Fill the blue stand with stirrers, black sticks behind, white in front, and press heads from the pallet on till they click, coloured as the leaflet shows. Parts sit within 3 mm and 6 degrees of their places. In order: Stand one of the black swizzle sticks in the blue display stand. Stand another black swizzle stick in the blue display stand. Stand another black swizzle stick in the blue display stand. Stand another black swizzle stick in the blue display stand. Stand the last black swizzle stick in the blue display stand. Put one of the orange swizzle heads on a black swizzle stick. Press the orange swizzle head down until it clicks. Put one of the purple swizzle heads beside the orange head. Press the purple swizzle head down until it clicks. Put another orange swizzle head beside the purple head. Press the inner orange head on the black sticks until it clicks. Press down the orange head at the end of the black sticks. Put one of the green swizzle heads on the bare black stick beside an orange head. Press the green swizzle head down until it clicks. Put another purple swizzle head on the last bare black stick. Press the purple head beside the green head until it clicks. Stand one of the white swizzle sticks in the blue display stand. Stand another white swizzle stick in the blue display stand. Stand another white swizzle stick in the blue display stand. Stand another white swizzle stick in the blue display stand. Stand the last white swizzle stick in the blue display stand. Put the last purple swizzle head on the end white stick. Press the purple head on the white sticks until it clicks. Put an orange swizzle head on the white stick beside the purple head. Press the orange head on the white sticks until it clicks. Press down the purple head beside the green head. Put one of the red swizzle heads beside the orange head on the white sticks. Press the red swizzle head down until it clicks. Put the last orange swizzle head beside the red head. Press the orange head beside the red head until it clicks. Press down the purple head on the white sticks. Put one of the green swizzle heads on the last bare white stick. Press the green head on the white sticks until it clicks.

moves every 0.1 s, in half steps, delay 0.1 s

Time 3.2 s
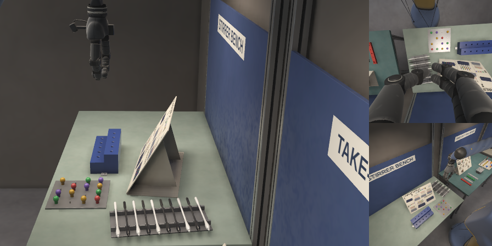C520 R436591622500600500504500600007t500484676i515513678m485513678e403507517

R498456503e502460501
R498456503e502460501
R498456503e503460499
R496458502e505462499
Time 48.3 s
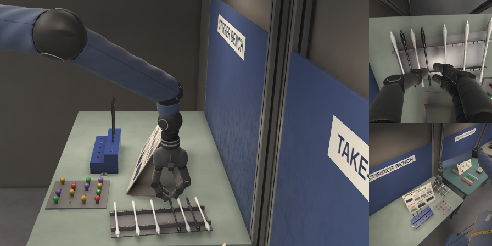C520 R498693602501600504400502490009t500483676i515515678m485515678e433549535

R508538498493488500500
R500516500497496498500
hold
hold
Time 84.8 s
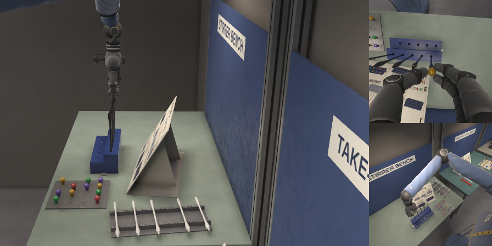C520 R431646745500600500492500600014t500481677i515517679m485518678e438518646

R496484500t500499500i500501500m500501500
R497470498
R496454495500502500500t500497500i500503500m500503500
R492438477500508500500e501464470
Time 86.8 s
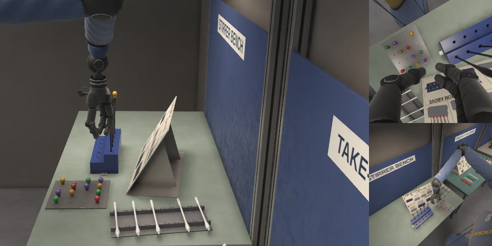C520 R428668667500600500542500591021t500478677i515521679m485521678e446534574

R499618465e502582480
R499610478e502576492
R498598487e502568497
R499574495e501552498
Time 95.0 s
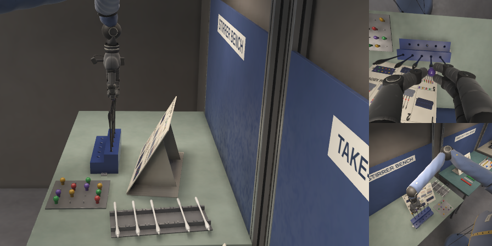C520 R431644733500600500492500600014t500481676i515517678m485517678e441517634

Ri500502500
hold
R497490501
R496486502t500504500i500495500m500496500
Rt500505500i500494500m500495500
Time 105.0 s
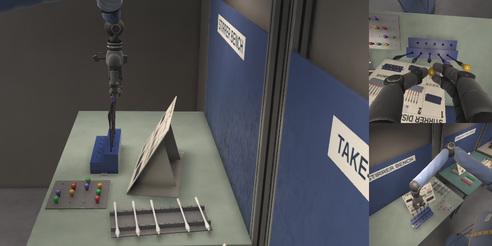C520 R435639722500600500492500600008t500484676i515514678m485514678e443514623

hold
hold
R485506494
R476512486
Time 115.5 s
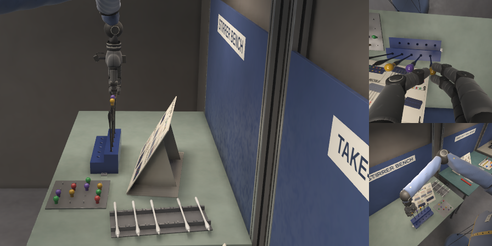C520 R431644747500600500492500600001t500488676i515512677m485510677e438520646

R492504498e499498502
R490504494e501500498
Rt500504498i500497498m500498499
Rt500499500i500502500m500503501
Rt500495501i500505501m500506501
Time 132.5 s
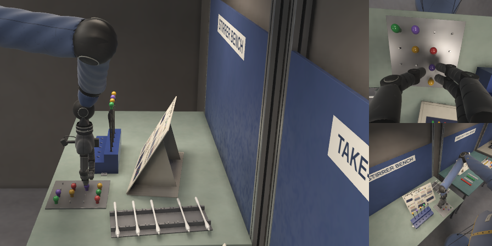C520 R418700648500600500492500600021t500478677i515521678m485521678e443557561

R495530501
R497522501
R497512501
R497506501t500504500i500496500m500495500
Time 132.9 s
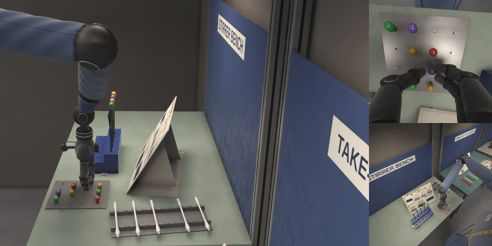C520 R418706648500600500492500600021t500478677i515521678m485521678e443561562

Rt500505500i500495500
Rt500505500i500495500m500494500
Rt500505500i500495500m500494500
Rt500505500i500495500m500494500
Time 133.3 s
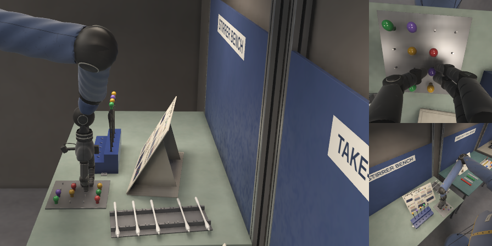C520 R418706648500600500492500600011t500483677i515516678m485516678e443561562

Rt500499500i500495500m500499500
Rt500502499i500498499m500497499
Rt500504498m500497498
Ri500500499
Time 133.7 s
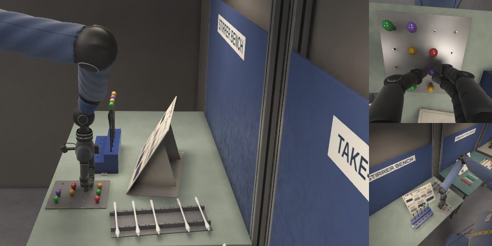C520 R418706648500600500492500600009t500483677i515514678m485514679e443561562

R497496501i500499499m500498499
R497488501t500503499
R497472501i500498499
R496452502e499470490
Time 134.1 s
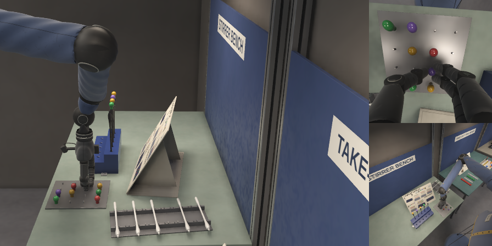C520 R418705648500600500492500600008t500484677i515515678m485514678e443560561

R499426506e500448491
R502404513e500436491
R506388522
R510378531e500422504
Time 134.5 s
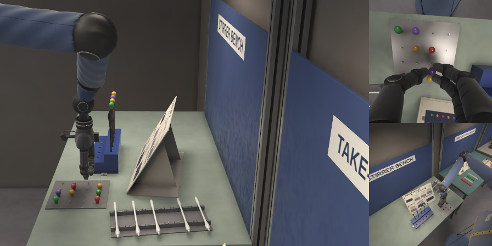C520 R418689649500600501492500600008t500484677i515515678m485514678e443548560

R514372540e500414516
R516376548e500420521
R518380557e499426527
R522384563e498426536
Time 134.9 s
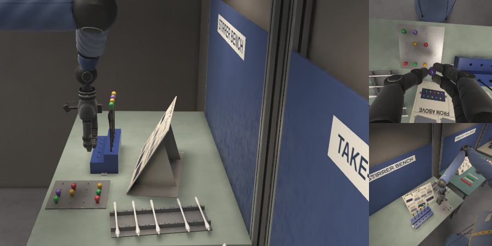C520 R421664658500600501492499600008t500484677i515515678m485514678e443531565

R526390572e499430546
R528400580e500440556
R532416592e502452573
R535434603e503458583
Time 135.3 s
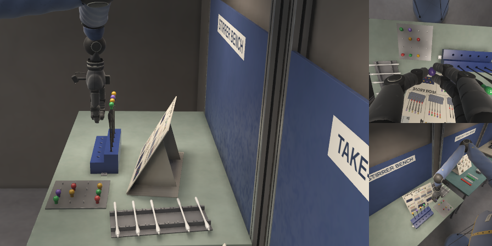C520 R427642673500600500492500600008t500484677i515515678m485514678e443517577

R535464603e499450594
R531492594e498464591
R526512572e502494573
R514522547
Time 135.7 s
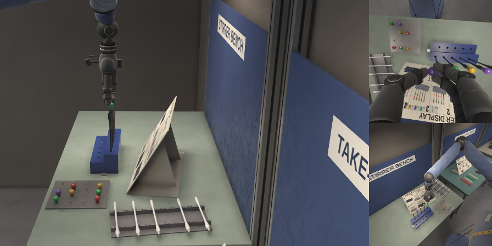C520 R435636693500600499492501600008t500484677i515515678m485514678e443509596

R506518522
hold
hold
hold
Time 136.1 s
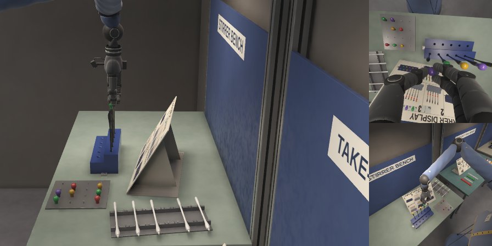C520 R437639698500600500492500600008t500484677i515515678m485514678e444511599

hold
hold
hold
hold
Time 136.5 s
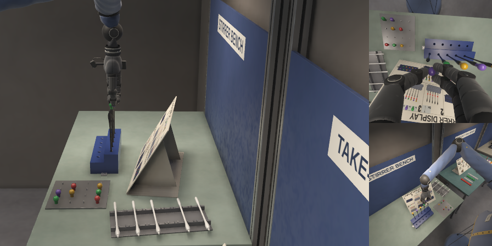C520 R437639698500600500492500600008t500484677i515515678m485514678e444511599

hold
R481504489
R468510479
R473512482
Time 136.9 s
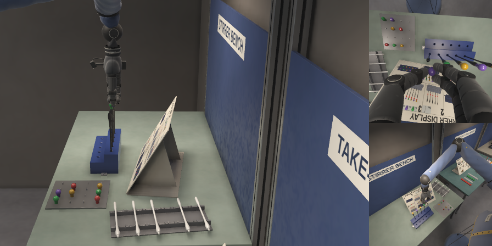C520 R435640696500600500492500600008t500484677i515515678m485514678e444512597

R486510492
R496508500
R501508503
R501508503
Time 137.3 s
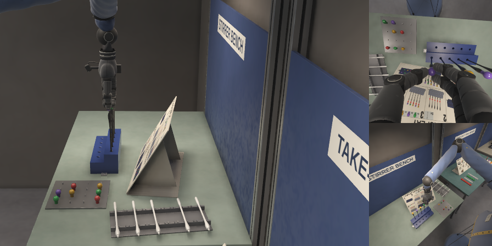C520 R433643694500600500492500600008t500484677i515515678m485514678e445514597

R500506500
hold
R497500501
R496498502
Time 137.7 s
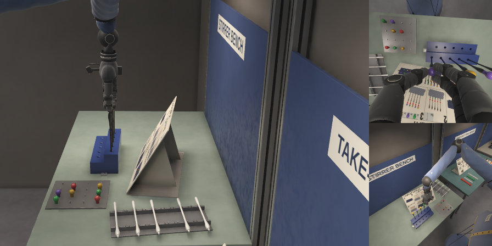C520 R433644694500600500492500600008t500484676i515515678m485514678e445515597

R497494505
R497494510
R496494511
R495496509
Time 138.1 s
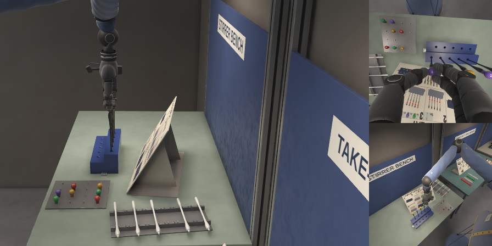C520 R433644695500600500492500600008t500484677i515515678m485514678e445515598

hold
hold
hold
hold
hold
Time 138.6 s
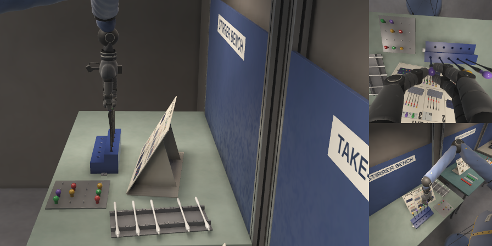C520 R433643696500600500492500600008t500484677i515515678m485514678e445515598

hold
R497496501
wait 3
R497500501t500506497i500497499m500496498
R499504502t500509496i500494498m500493497
R502502501t500510496e500500500
R503500499t500506498i500495499m500496499
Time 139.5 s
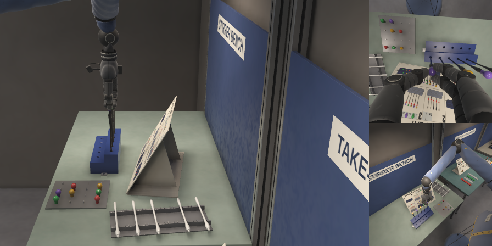C520 R434644696500600500492500600005t500486675i515515678m485512677e445515598

R501498498t500501500i500498500m500499500
Rt500498501i500501500m500502501
Rt500497500i500502499m500503500
Rt500496500i500503499m500504500
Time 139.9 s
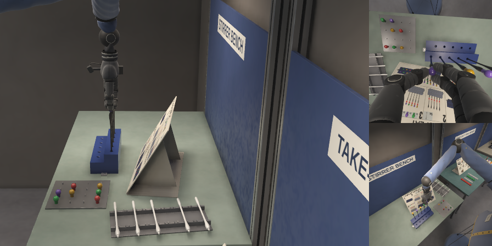C520 R434644695500600500492500600008t500484676i515516678m485513678e445514598

Ri500502500
hold
Rm500503500
hold
R497492501t500499500
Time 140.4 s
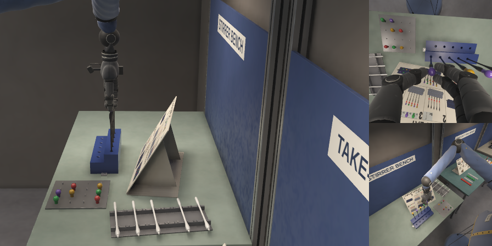C520 R434644696500600500492500600014t500481676i515518678m485518678e445514598

R497488501t500503500i500496500m500497500
hold
R496494502t500504500i500495500m500496500
Rt500504500i500495500m500496500
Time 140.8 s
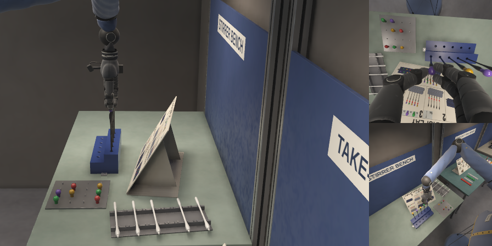C520 R434643696500600500492500600008t500484676i515514678m485515678e445513598

Ri500495500m500496500
R497498501t500501500i500495500m500496500
Rt500501499i500499499m500499499
Rt500505497i500497498m500497498
Rt500509496i500495497m500495497
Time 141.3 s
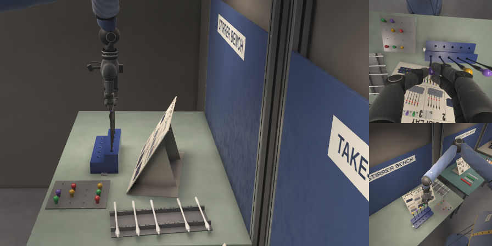C520 R434642696500600500492500600004t500485676i515511678m485513678e445513598

Rm500494498
Ri500495498
R497502501
R497506501t500506498
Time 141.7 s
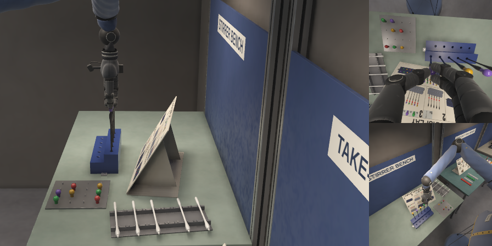C520 R434643696500600500492500600000t500489675i515509677m485511677e445513598

R497510501t500504499i500497499m500497499
R497514501t500501500i500500501m500499500
R497516501
R497518501
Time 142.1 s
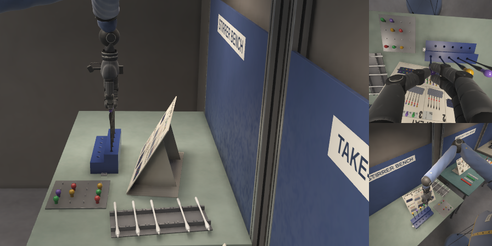C520 R435644696500600500492500600000t500489675i515509677m485512677e445515598

hold
hold
R496508500
Rt500503499i500499499m500497499
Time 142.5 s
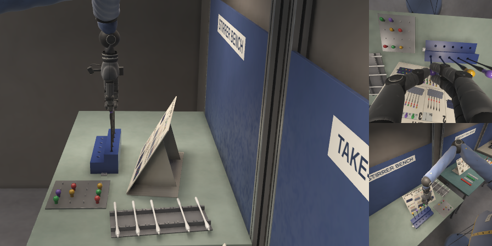C520 R435645696500600500492500600000t500488675i515508677m485512677e445515598

hold
R495506501t500505499m500496499
Rt500505498i500498500
R493506500t500502499i500501500m500498499
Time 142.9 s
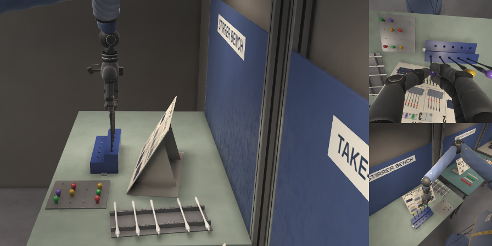C520 R434645696500600500492500600000t500488675i515508676m485512677e445515598

Rt500497500i500505501m500502500
Rt500494502i500508502m500504501
Rt500494502i500509503m500505502
R497504501i500510503
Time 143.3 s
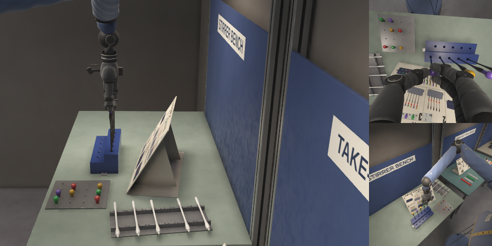C520 R434645696500600500492500600006t500484676i515510676m485514677e445515598

Ri500510503m500504502
R497500501i500510503
R496490500t500498500i500511503m500504501
R496474500i500511503
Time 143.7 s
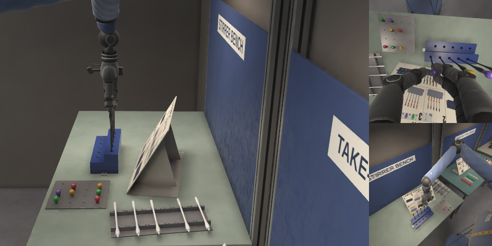C520 R434645696500600500492500600013t500481677i515516678m485518678e445515598

R499454495500496500500t500501500i500503501m500500499e492470486
R502436471500486500500t500505499i500494498m500495499
R508430442498472499500t500503500i500493499
R513448408498456499500t500502499i500495498m500498499
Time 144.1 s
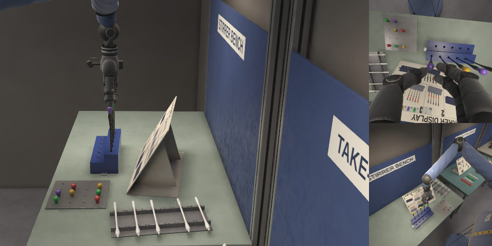C520 R435635692500600500485500599013t500483676i515520679m485517678e442507590

R519470386500446500500t500506498i500494498m500496499e476478385
R523498375499442502500t500499500i500498500m500499500e475494378
R522518377497444501500t500498501e478512386
R521536383497448501500e479526391
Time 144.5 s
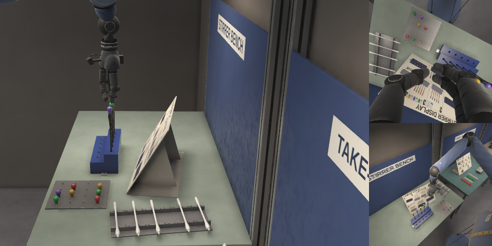C520 R439631668500600501449499586007t500485676i515515678m485515677e437505565

R520546385498450499500e475532394
R519556386498452499500e474538397
R516564387498452499500e473546402
R516570392498454499500e473548411
